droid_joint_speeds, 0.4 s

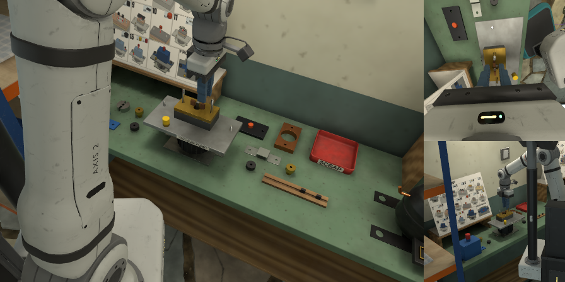R joints -63 12 110 0 58 -88, 269 404 184, 0 0 -100, -49 -87 0, 20. Torso joints 455. Base. Camera 206 -188 648, 11 68 -72, 99 -8 8

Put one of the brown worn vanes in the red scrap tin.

[0.00, 0.00, 0.00, 0.00, -0.01, 0.00, 0.82, 0.000, 0.000, 0.000, 0.000]
